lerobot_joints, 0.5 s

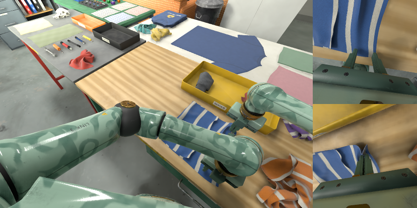R joints 60 50 -71 102 99 -104 118, 446 -263 893, 0 0 -100, -59 -81 0, 2. L joints 64 -17 -96 85 95 -109 108, 257 -165 881, 0 -1 -100, -51 -86 1, 42. Torso joints 376. Base. Head 10 52. Camera 127 12 1406, 61 11 -79, 17 -99 0
{"right_j1.pos": 59.6, "right_j2.pos": 49.9, "right_j3.pos": -71.1, "right_j4.pos": 102.1, "right_j5.pos": 98.9, "right_j6.pos": -103.6, "right_j7.pos": 117.7, "right_grip.pos": 2, "left_j1.pos": 63.6, "left_j2.pos": -16.8, "left_j3.pos": -96.3, "left_j4.pos": 84.8, "left_j5.pos": 95.0, "left_j6.pos": -109.4, "left_j7.pos": 107.6, "left_grip.pos": 38, "t1.pos": 376.2, "forward.pos": 0.0, "left.pos": 0.0, "turn_left.pos": 0.0, "pan.pos": 9.9, "tilt.pos": 52.0}

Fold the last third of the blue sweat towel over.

{"right_j1.pos": 59.6, "right_j2.pos": 49.9, "right_j3.pos": -71.0, "right_j4.pos": 102.1, "right_j5.pos": 98.9, "right_j6.pos": -103.6, "right_j7.pos": 117.7, "right_grip.pos": 5, "left_j1.pos": 61.5, "left_j2.pos": -17.2, "left_j3.pos": -97.3, "left_j4.pos": 82.4, "left_j5.pos": 91.8, "left_j6.pos": -107.2, "left_j7.pos": 105.4, "left_grip.pos": 38, "t1.pos": 376.2, "forward.pos": 0.0, "left.pos": -0.2, "turn_left.pos": 0.0, "pan.pos": 9.9, "tilt.pos": 52.0}
